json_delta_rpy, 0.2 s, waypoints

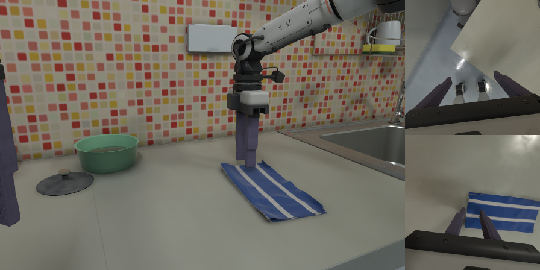R 373 -659 28, -3 4 -100, -59 81 5, 44. L 471 -74 148, 0 0 -100, 0 -100 0, 128. Camera 239 0 277, 34 -90 -28, -94 -35 1

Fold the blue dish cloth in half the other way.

{"right": {"position": {"x": -2.7, "y": 0.2, "z": -11.2}, "rotation": {"roll": 0.2, "pitch": 0.1, "yaw": 0.2}}, "left": {"position": {"x": 0.0, "y": 0.1, "z": 0.0}}}
